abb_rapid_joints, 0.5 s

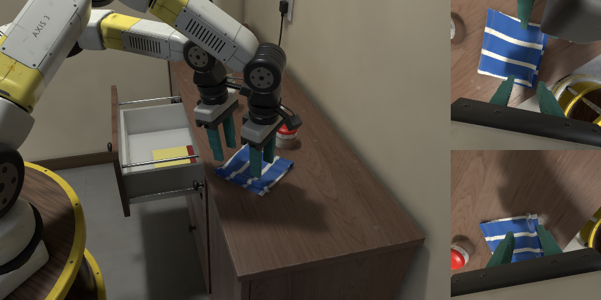R joints -17 56 -68 102 -118 -56 20, 580 -391 300, 11 2 -99, -99 6 -11, 46. L joints -5 83 76 76 -84 79 -12, 586 -284 299, 7 -14 -99, -100 3 -7, 45. Camera -87 -698 884, 68 42 -60, 52 -85 0
T_ROB_R: MoveAbsJ [-17.3,56.1,-68.2,102.0,-117.6,-55.7,19.7], vmax, fine, tool0;
T_ROB_R: g_MoveTo 45.5;
T_ROB_L: MoveAbsJ [-5.3,83.0,76.3,76.3,-84.2,78.8,-11.8], vmax, fine, tool0;
T_ROB_L: g_MoveTo 45.0;

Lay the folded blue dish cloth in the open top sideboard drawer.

T_ROB_R: MoveAbsJ [-16.1,58.5,-68.2,97.0,-119.4,-58.7,23.6], vmax, fine, tool0;
T_ROB_R: g_MoveTo 50.5;
T_ROB_L: MoveAbsJ [-5.6,84.6,77.7,72.3,-84.5,79.4,-15.7], vmax, fine, tool0;
T_ROB_L: g_MoveTo 51.0;
